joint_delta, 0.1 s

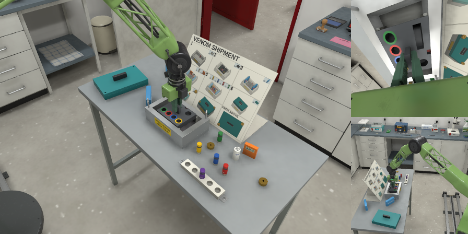R joints 7 59 85 0 36 59, 976 -116 82, -1 0 -100, 92 40 0, 11. Torso joints 816. Base. Camera 721 -900 818, 22 70 -68, 95 -31 -1

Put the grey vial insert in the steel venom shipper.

R500511500500488500489 B500500500
